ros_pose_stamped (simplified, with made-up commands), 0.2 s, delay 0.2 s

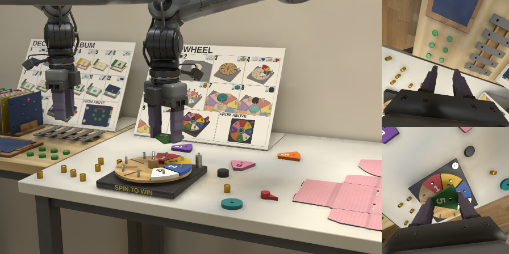R 297 -20 104, 0 0 -100, -34 -94 -1, 57. L 379 322 109, 0 0 -100, 99 17 0, 38. Base. Camera -765 -542 421, 89 39 -24, 40 -92 -1
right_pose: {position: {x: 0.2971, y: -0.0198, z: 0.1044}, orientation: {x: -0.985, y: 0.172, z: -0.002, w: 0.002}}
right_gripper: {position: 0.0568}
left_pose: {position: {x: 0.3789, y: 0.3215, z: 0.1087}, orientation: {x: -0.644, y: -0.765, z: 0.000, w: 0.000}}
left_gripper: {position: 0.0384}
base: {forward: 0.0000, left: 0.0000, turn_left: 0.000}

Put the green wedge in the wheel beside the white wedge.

right_pose: {position: {x: 0.2359, y: -0.0031, z: 0.1046}, orientation: {x: -0.841, y: 0.541, z: -0.002, w: -0.001}}
right_gripper: {position: 0.0468}
left_pose: {position: {x: 0.3794, y: 0.3215, z: 0.1089}, orientation: {x: -0.645, y: -0.764, z: -0.001, w: 0.000}}
base: {forward: -0.0001, left: 0.0000, turn_left: 0.000}
